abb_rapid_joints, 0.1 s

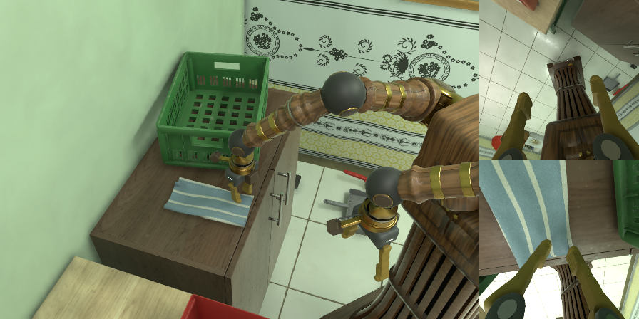R joints 120 -4 -30 87 39 -43 25, 505 -388 40, -1 -4 -100, -93 -37 2, 29. L joints 149 -2 41 97 -22 -59 49, 414 14 232, 0 0 -100, 0 -100 0, 100. Torso joints 394. Camera 860 368 1048, -29 -63 -72, -90 43 -1
T_ROB_R: MoveAbsJ [119.8,-3.5,-30.3,86.9,39.2,-43.1,25.0], vmax, fine, tool0;
T_ROB_R: g_MoveTo 28.5;
T_ROB_L: MoveAbsJ [148.9,-2.1,40.8,97.0,-22.4,-58.7,49.0], vmax, fine, tool0;
T_ROB_L: g_MoveTo 100.0;
Set_torso [394.1];

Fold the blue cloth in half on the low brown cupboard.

T_ROB_R: MoveAbsJ [118.2,-5.1,-33.1,85.5,41.3,-45.1,35.0], vmax, fine, tool0;
T_ROB_R: g_MoveTo 35.5;
